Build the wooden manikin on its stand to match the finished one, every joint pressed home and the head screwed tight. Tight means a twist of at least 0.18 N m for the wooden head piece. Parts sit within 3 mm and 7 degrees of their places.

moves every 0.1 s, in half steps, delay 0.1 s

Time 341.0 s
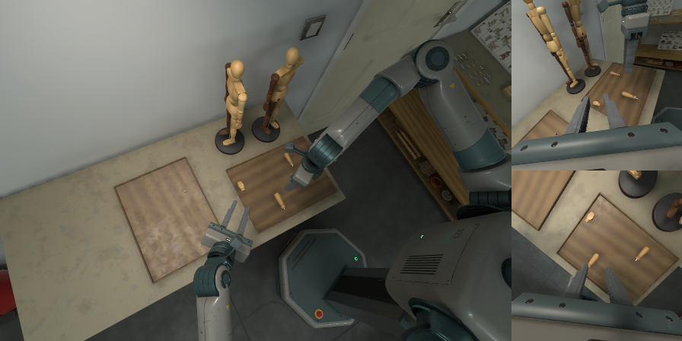C568 R561720319491600496557508582041e627617371 L516702294529554579592508461033e516664158

R491596485508564491500
R493590491507552494500
R496572494505532498500
R498552495503518499500
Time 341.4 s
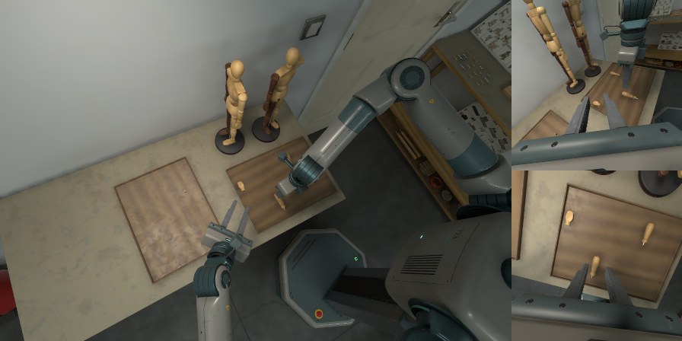C568 R559736316497600503584501555041e616624363 L516702294529554579592508461033e516664158

R499528497
hold
hold
hold
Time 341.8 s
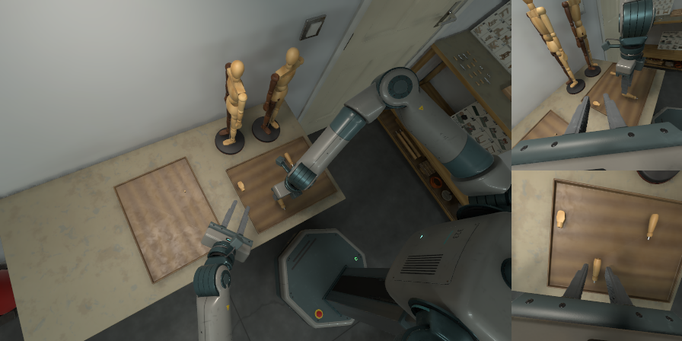C568 R558743315498600504588499548041e613629361 L516702295529554579592508461033e516664158

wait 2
R504500502 L504498502
L505498504
R505498504
hold
R504498502
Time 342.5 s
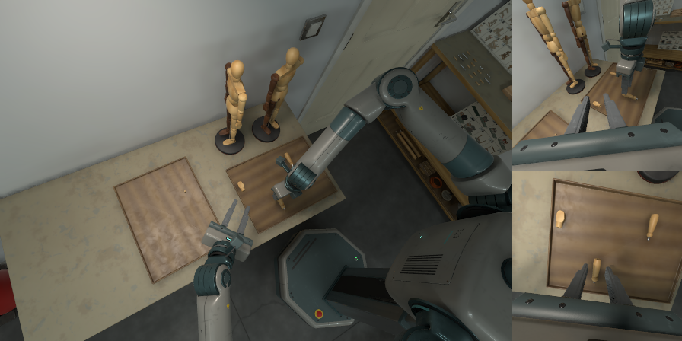C568 R558743316498600504588499548041e613629361 L516702295529554579592508461033e516665158

hold
hold
R502506501
R502518501
R501534503
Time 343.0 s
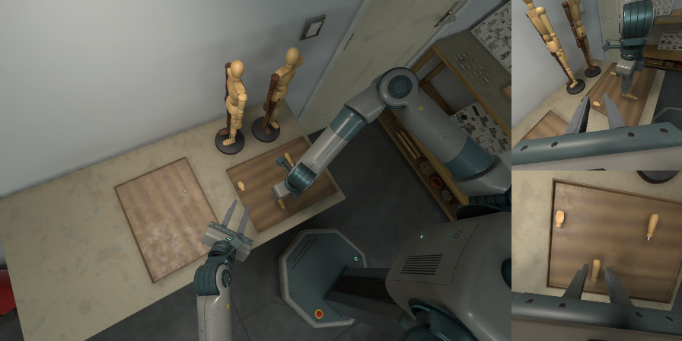C568 R558744316498600504588499548041e613629361 L516702295529554579592508461033e516665158

R501546503
R501548503
R502544501
R501532503
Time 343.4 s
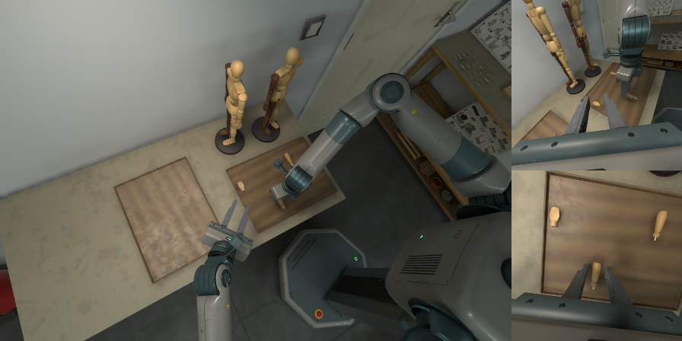C568 R558751316499600504588499548041e611634361 L516702295529554579592508461033e516665158

R501520503e493514495
R502510501
hold
hold
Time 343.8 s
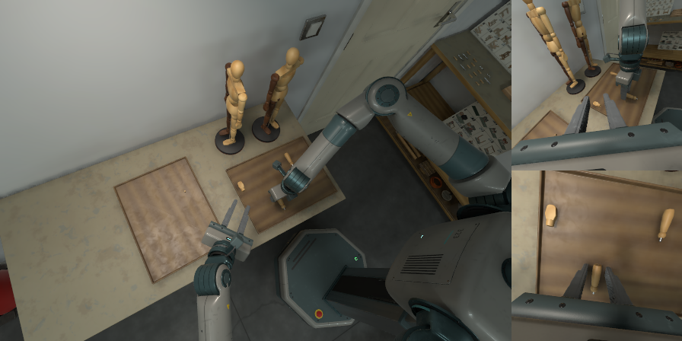C568 R558755317498600504588499548041e610637360 L516702295529554579592508461033e516664158

hold
R502498501499500502460
hold
hold
hold
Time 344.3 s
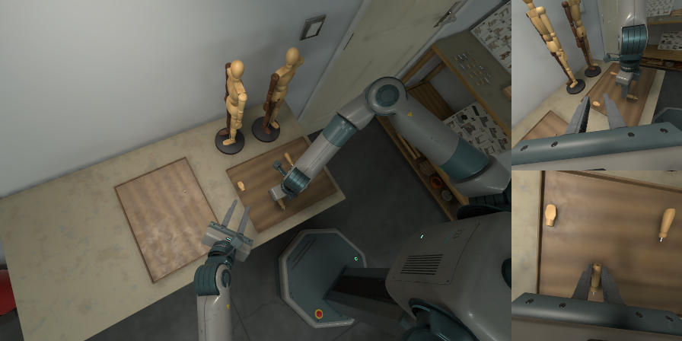C568 R558755317498600504588500548021e611637360 L516702295529554579592508461033e516664158

R504498500
hold
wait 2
R500490500
R500478500
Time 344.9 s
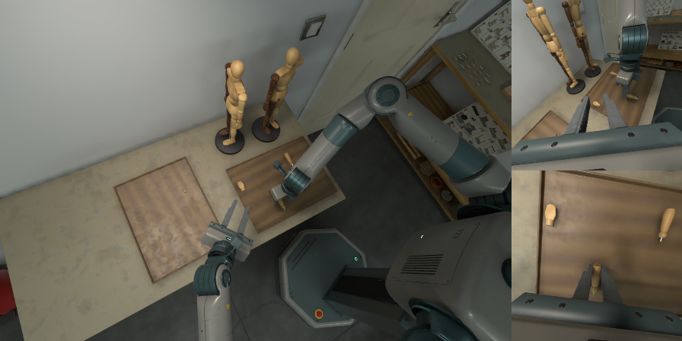C568 R558755317498600504588500548021e611637360 L516702295529554579592508461033e516664158

R501456498
R503434499500498500500
R502412510498494504500
R502400525494486508500
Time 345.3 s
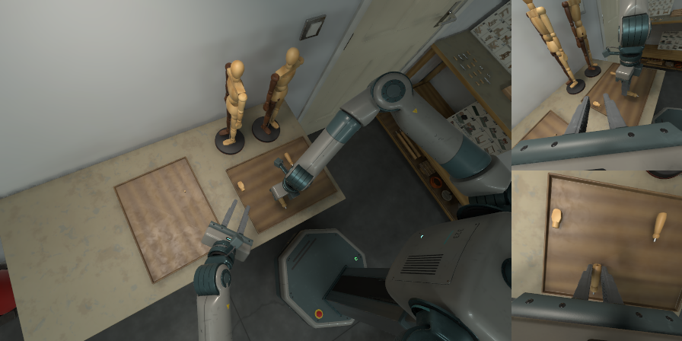C568 R558748316497600504587500549021e612633361 L516702295529554579592508461033e516664158

R503398549488474517500
R503402569485462524500
R509410586486456533500e636476599
R518418597485452539500e653490600
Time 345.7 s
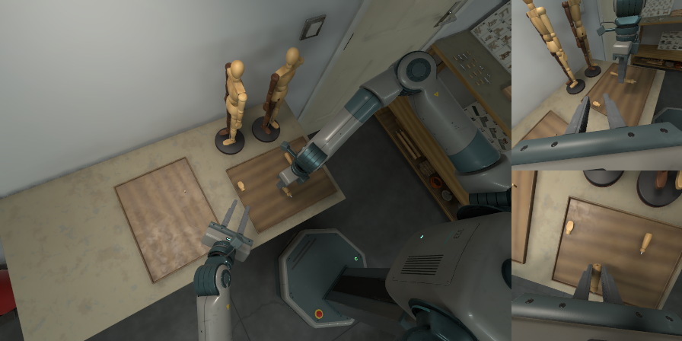C568 R557731325487599497578512561021e624624371 L516702295529554579592508461033e516664158

R522422603488452543500
R525426604492454544500
R530428608495456548500
R534430610497458549500
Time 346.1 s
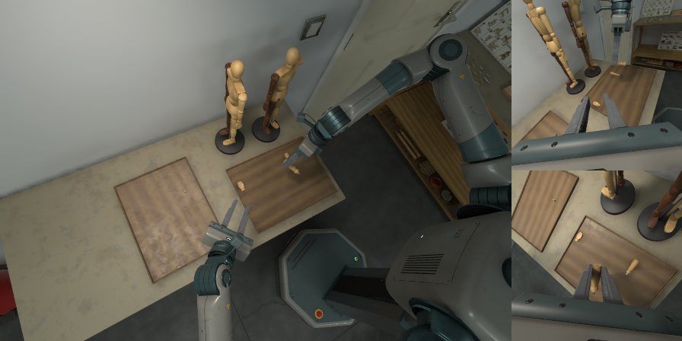C568 R560718342466593484553533578021e650623387 L516702295529554579592508461033e516664158

R540432610500462550500
R543432609503464554500
R543432609507468555500
R539434612508470558500
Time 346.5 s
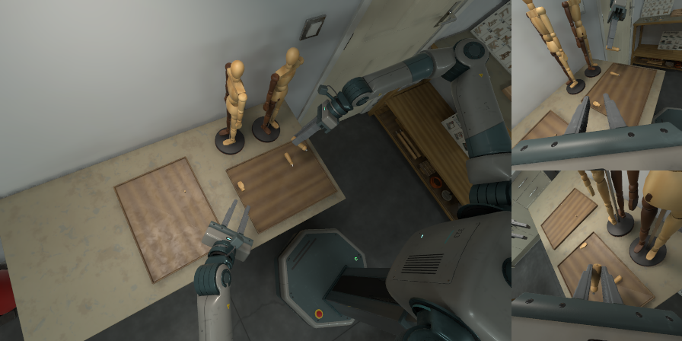C568 R566707360446580473523545587021e680632397 L516702295529554579592508461033e516664158

R537434612512472559500
R537430612515474563500
R534428610516476565500
R527424609519480567500
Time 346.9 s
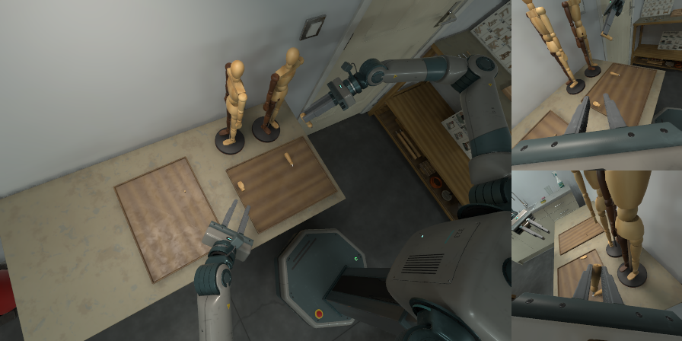C568 R572695379427559467493542590021e704645398 L516702295529554579592508461033e516664158

R517422607520484570500
R506418603522486570500
R487416597521490572500
R471416590520492570500
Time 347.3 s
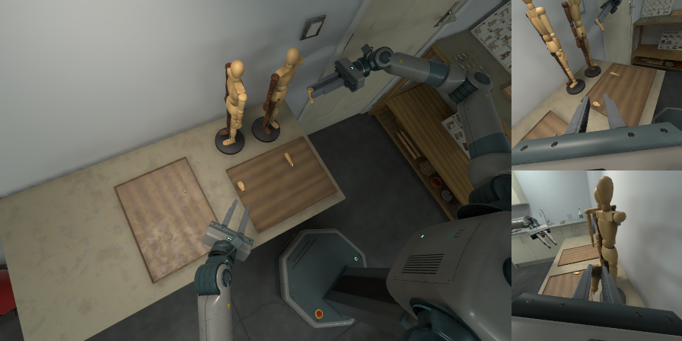C568 R574683398412531464470524592021e715659396 L516702295529554579592508461033e516664158

R454428567518494560500e431574499
R443442543514496549500e422560499
R437462515510498533500e424542500
R438478493506500518500
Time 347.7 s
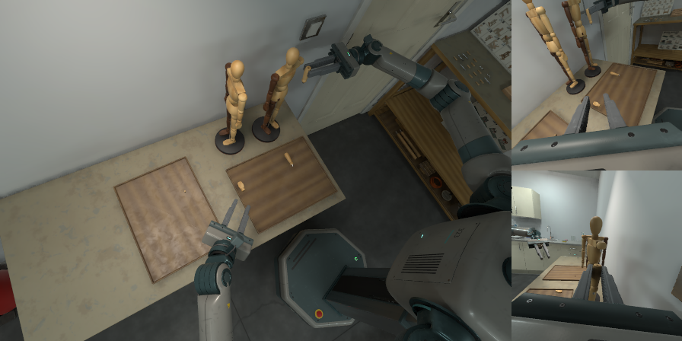C568 R567671409408505462462504592021e706672396 L516702295529554579592508461033e516664158

R448488484
R460494483
R473496486
R484498491
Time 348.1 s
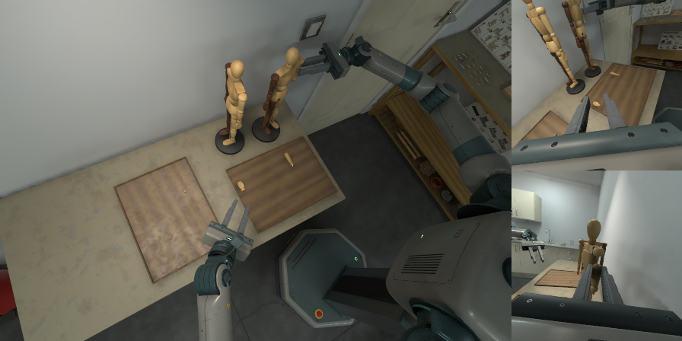C568 R558669407408501462462500592021e698675395 L516702295529554579592508461033e516664158

R492498494
hold
hold
hold
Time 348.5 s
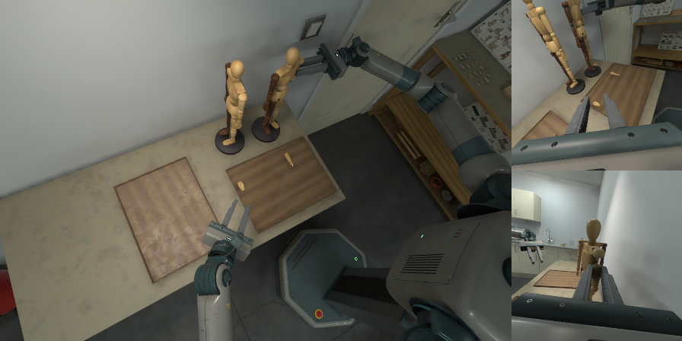C568 R556669406407501462462500593021e696675396 L516702295529554579592508461033e516664158

hold
hold
hold
R502498496
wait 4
R504494500
R505492498497500501500
R505488498
R505488498496500498500
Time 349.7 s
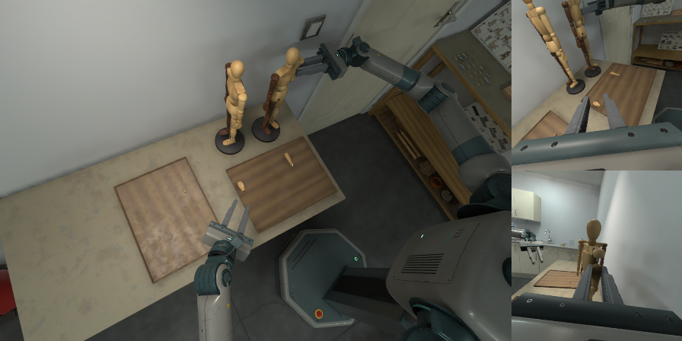C568 R556669406407501462462501593021e696675396 L516702295529554579592508461033e516664158

R505488498
R505488498
R503490497
R503488499
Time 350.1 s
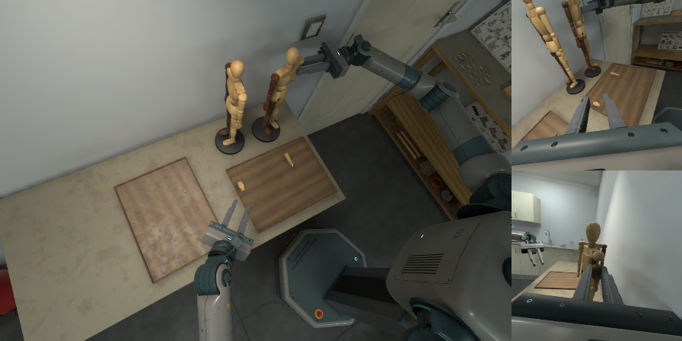C568 R557667406407501462462502593021e697674396 L516702295529554579592508461033e516664158

R501488498
R501488498
R501488498
R503488499
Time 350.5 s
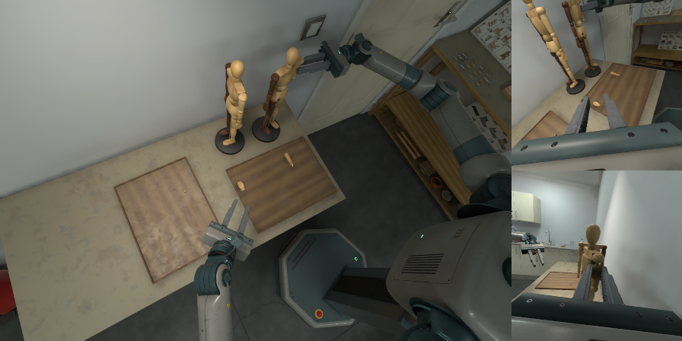C568 R557666406408501462462502592021e697673396 L516702295529554579592508461033e516664158

R503490499
R503490499
R503490499
R503488499
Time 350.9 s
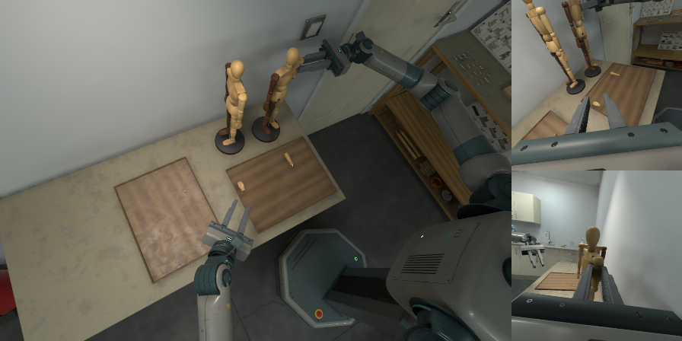C568 R557665406408501462462502592021e697672396 L516702295529554579592508461033e516664158

hold
R503492499
hold
hold
R503494499
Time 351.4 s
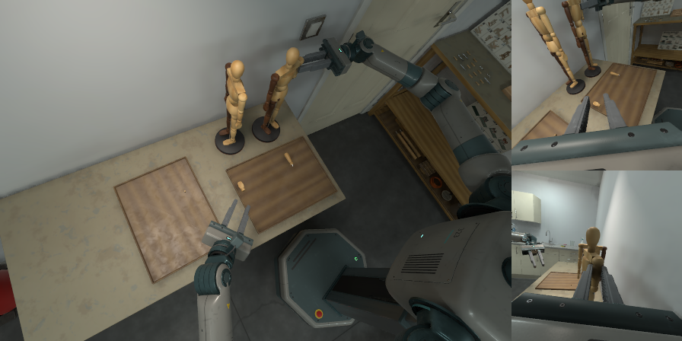C568 R557664406408501462462502592021e697672396 L516702295529554579592508461033e516664158

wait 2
R503494499499500502509
hold
R503496499499500502509
hold
R501502498499500502509
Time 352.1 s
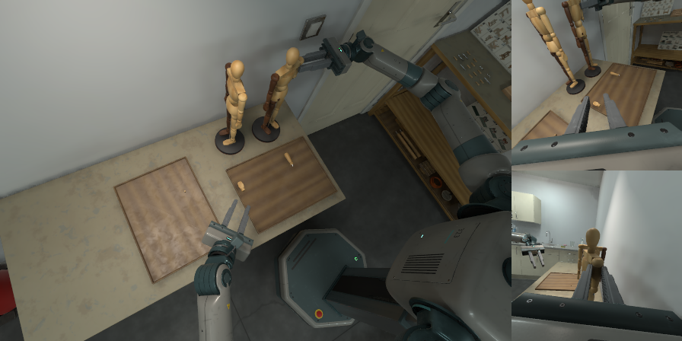C568 R557664406408501462462502592022e697672396 L516702295529554579592508461033e516664158

hold
R501504498
hold
hold
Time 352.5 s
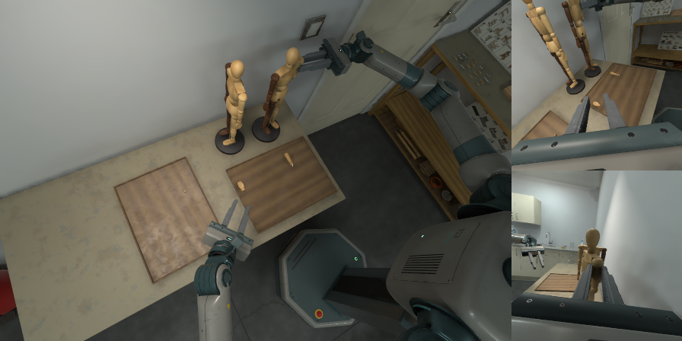C568 R557664406408500462462502592022e696673396 L516702295529554579592508461033e516664158

R504504500501500498514
R508504501501500498506
R525500507501500498497
R543498512
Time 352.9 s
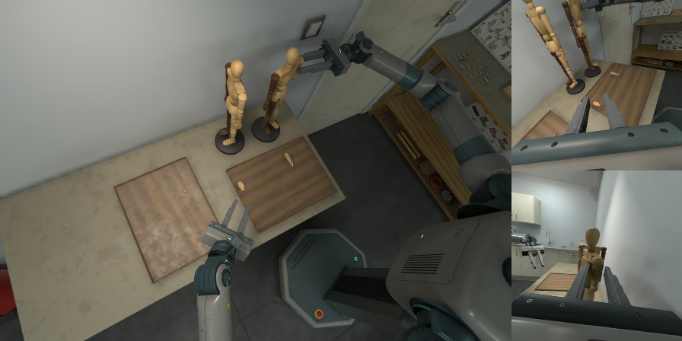C568 R557665407408500462462503592027e697673396 L516702295529554579592508461033e516664158

R563500520498500495500
R575506523495502487497
R573514513488502473500
R564522499483502458497
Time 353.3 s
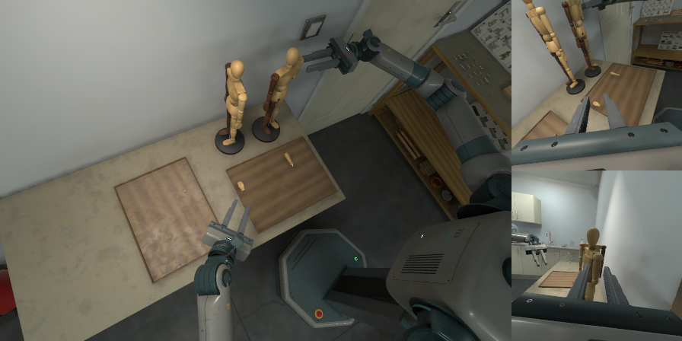C568 R566665410407503462462505592029e704671396 L516702295529554579592508461033e516664158

R546532478478506445500 L501498498
R533544464475510437500
R521556450474514433500
R514564443475518431500
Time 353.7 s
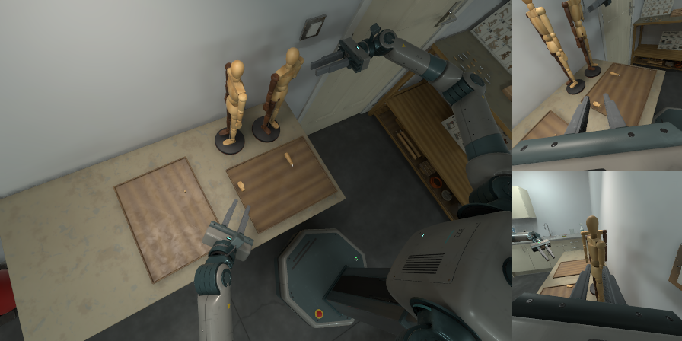C568 R574670408410524463469525592026e712660397 L516702295529554579592508461033e516664158

R506574435478522430500
R503582432480526430500e464426508 Le498502506
R498590428481530431500
R498592428485534433500
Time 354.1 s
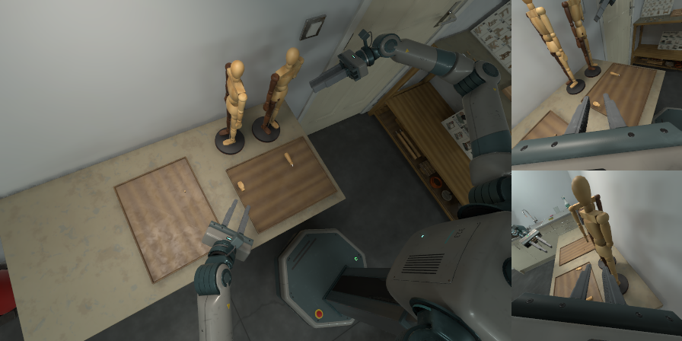C568 R576683397422554468494545589026e711648398 L516702295529554579592508461033e516664158

R493596425490536433500
R490596426493540434500
R489602430497544436500
R488606432500546439500e358448492
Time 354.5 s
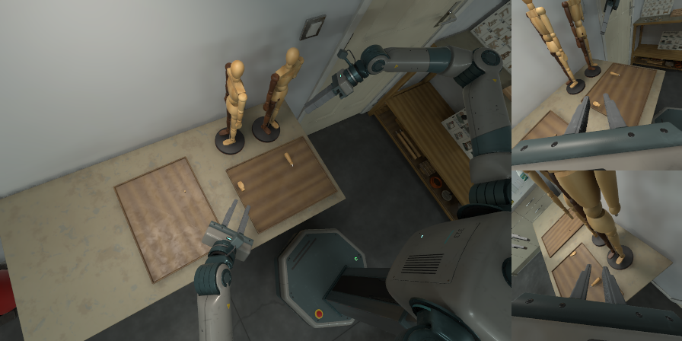C568 R574699385443578477530546583026e698637398 L516702295529554579592508461033e516664158

R490610431504548441500e342458483
R493614430507550442500e333466473
R493612430510552446500
R491612433513550449500
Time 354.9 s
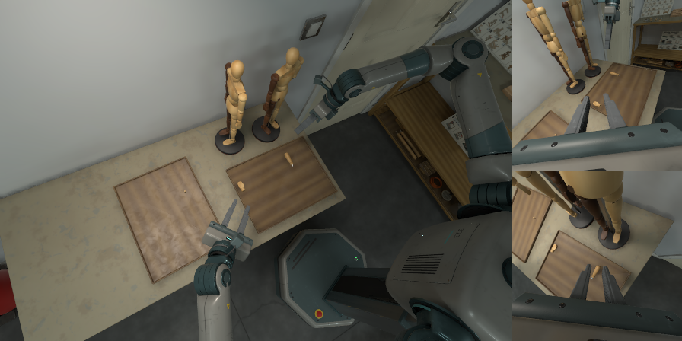C568 R572718373469594490565529571026e674630396 L516702295529554579592508461033e516664158

R493606445514542458500
R496598457511532468500
R500576474508522482500
R503554488504512491500
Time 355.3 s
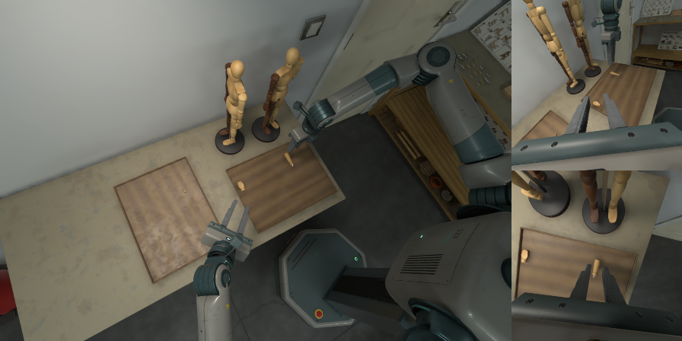C568 R571737364494600502585504553026e648632388 L516702295529554579592508461033e516664158

R504530495
hold
hold
hold
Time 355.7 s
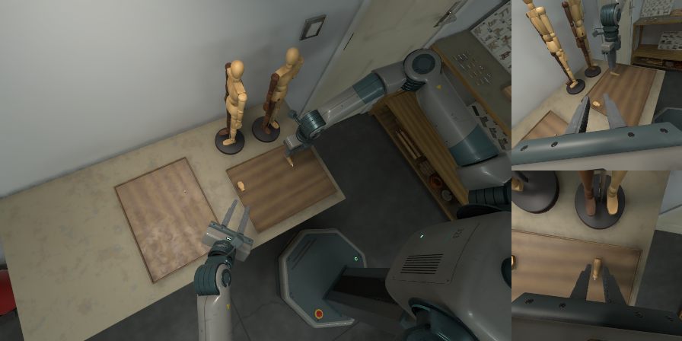C568 R571744362498600504588500548026e643636386 L516702295529554579592508461033e516664158

hold
hold
R502498501500500500511
hold
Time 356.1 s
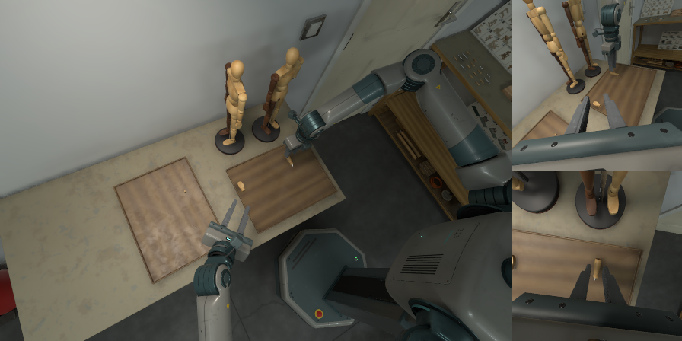C568 R571744362498600504588500548026e643636386 L516702295529554579592508461033e516664158

hold
R503498499
R504502502
R503510503
R504524506502500501500
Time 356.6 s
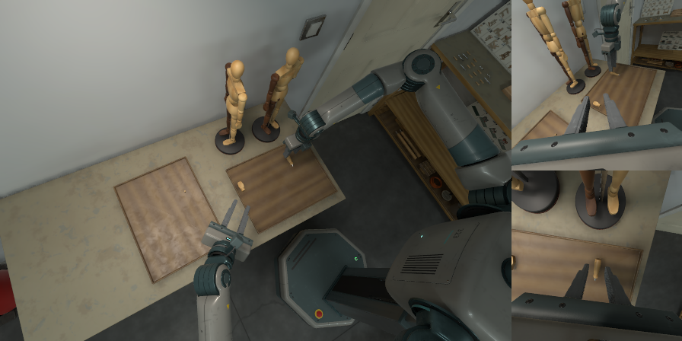C568 R571744362498600504588500548037e642636386 L516702295529554579592508461033e516664158

R503538508e488524497
R503546508e488530497
R499546506e487528495
R500540504 Le497500507
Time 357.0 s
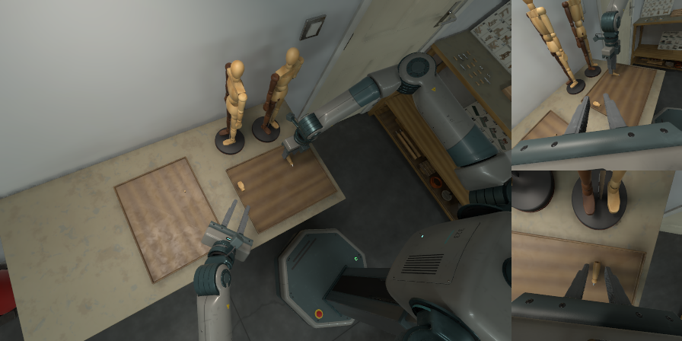C568 R571751363498600505588499548037e641639386 L516702295529554579592508461033e516664158

R501526503
R501514503
hold
hold
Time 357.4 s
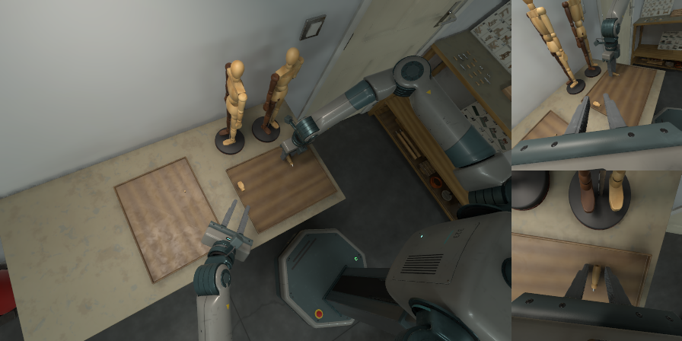C568 R570755364498600505588499548037e640641385 L516702295529554579592508461033e516664158

hold
R503498499500500500462
hold
hold
hold
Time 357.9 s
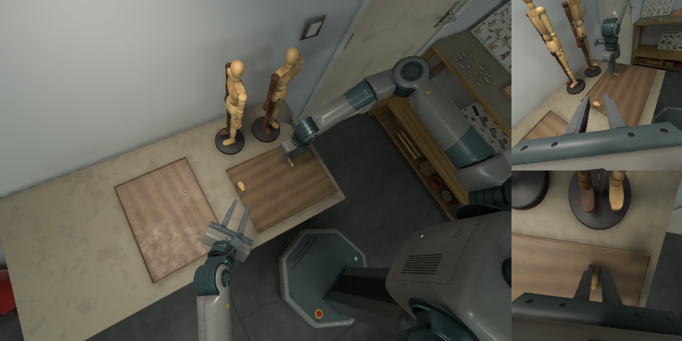C568 R570756364498600505588499548018e640642385 L516702295529554579592508461033e516664158

hold
R502498501
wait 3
L503500503493496495523
L504502506488490488500
L505504515476480479500
L505506524467470471500
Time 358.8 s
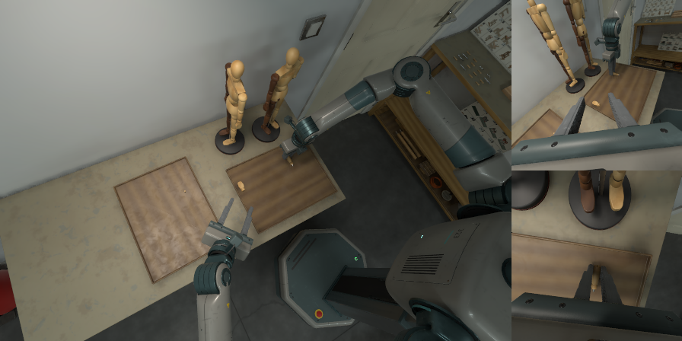C568 R570756364498600505588499548018e639642385 L516702295529556578593505463056e515663159

L505508528461460464500
L505510530457454462500
L504512532456452462500
L503512534456450462500
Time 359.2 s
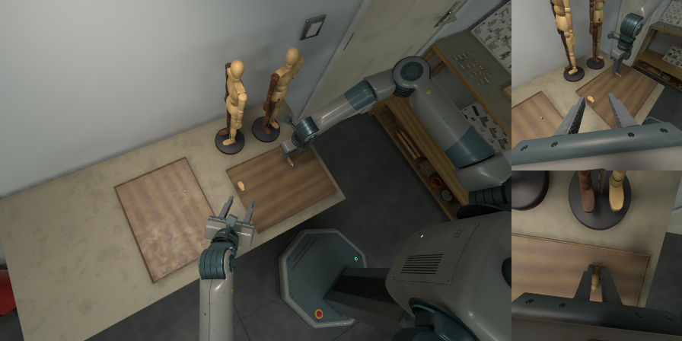C568 R570756364498600505588499548018e639642385 L516704300526565571597480483056e512661167

L503514534457446464500
L503516534458444467500
L503518534459442469500
L503518534458442471500
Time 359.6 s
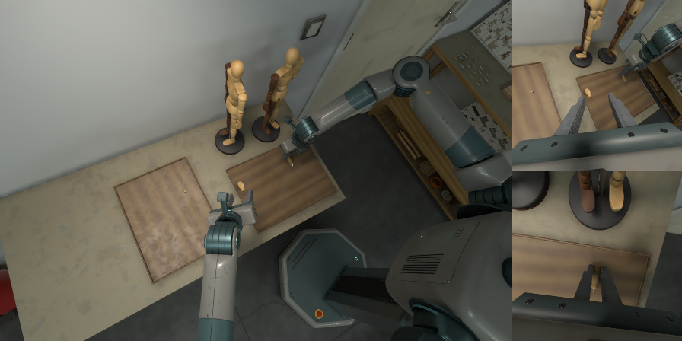C568 R570756364498600505588499548018e639642385 L516707305522577560589459520056e508658179

L504520532459440474500e488478590
L506522533460438476500e491474594
L506526533461436479500
L505528535462434482500
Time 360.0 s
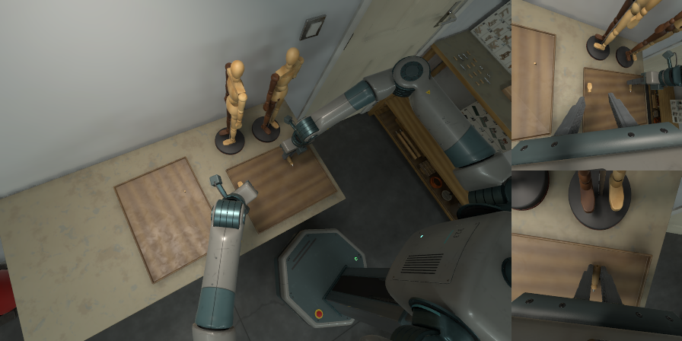C568 R570756364498600505588499548018e639642385 L516711311517586547568455558056e505654194

L506530533464434482500
L507534534465432485500
L509538530465432490500
L511544531466432492500
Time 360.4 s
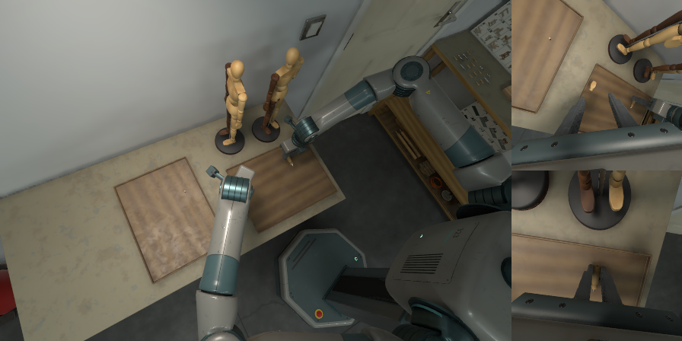C568 R570756364498600505588499548018e640642385 L517716316512593533535465587056e505651209

L510548528467430495500
L510554528467430497500
L511560524468430499500
L513564525471432503500e530512602
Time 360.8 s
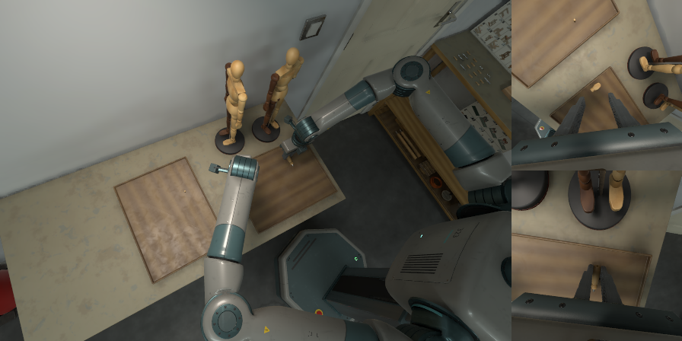C568 R570756364498600505588499548018e640642385 L518725322506598518496482598056e507652225

L512570518476442505500
L509570515481454505500
L508564508488470503500
L505550504
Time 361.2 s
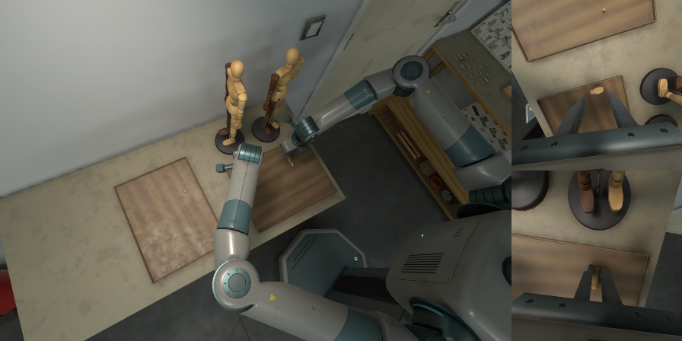C568 R570756364498600505588499548018e639641385 L520736325502600504462497592056e511654239

L502528501498492504500
L503512499499498502500
hold
hold
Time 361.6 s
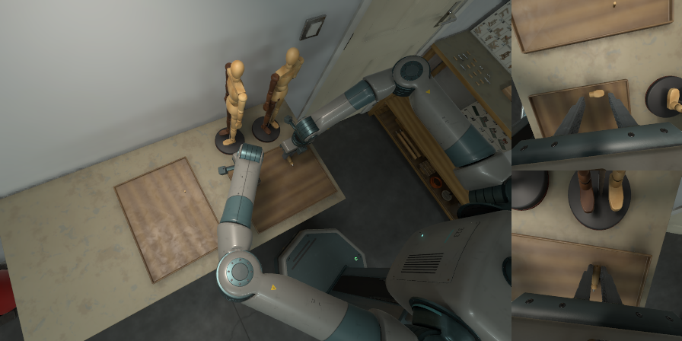C568 R570756364498600505588499548018e639642385 L520743326500600501455500589056e513658243

hold
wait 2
L499498497
hold
hold
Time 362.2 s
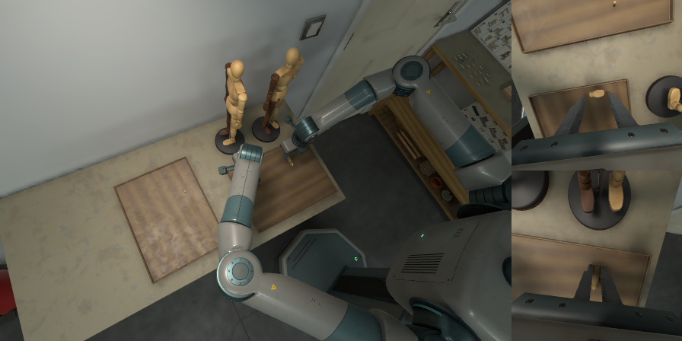C568 R570756364498600505588499548018e639642385 L520743326500600500455500589056e513658243

hold
L501508498
L501520498
L503536499500498500500
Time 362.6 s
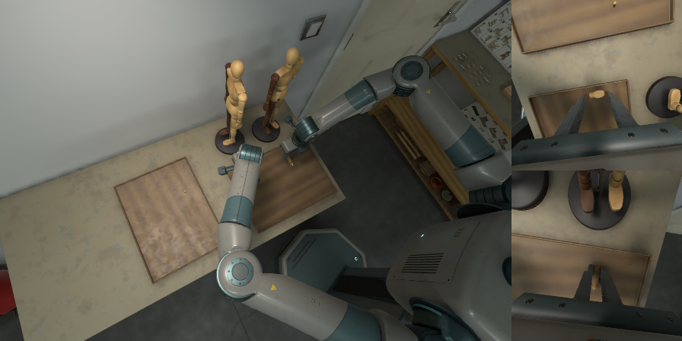C568 R570756364498600505588499548018e639642385 L520744326500600500455500589056e513658243

L502548501
L502548501
L503544499
L503530499
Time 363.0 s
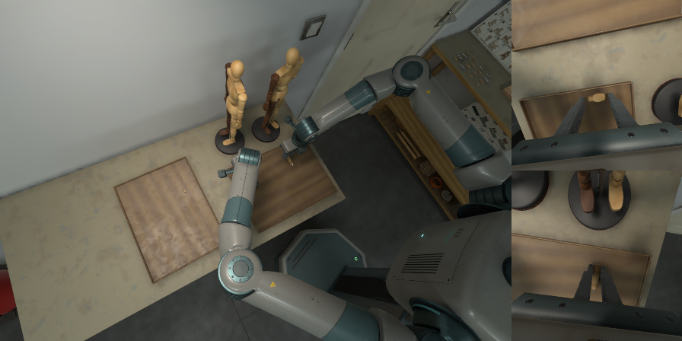C568 R570756364498600505588499548018e639642385 L520752326500600500454500589056e514662243

L501518498
L501508498
hold
hold
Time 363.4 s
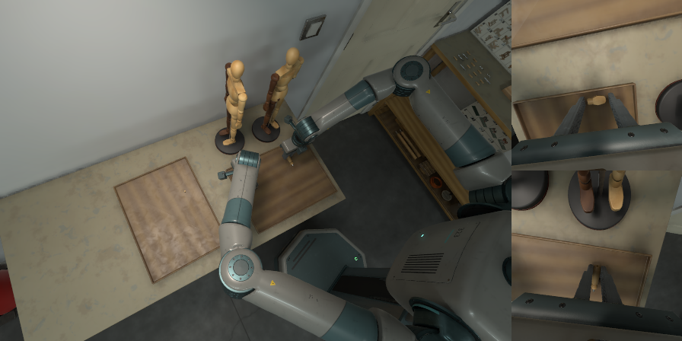C568 R570756364498600505588499548018e639642385 L520755326500600500454500589056e514665244

hold
L503498499500500500497
L503498499500500500496
hold
L501498498502500501497
